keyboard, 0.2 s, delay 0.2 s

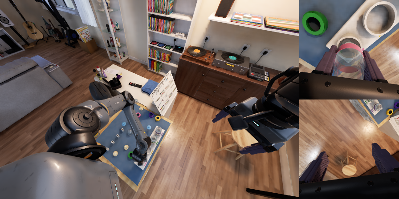R 253 314 97, 0 100 0, -42 0 91, 94. L -63 887 74, 0 100 -3, 100 0 2, 53. Base. Camera 1738, 0 81 58, 100 0 0

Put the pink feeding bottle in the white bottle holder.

L> d1 f4 x9
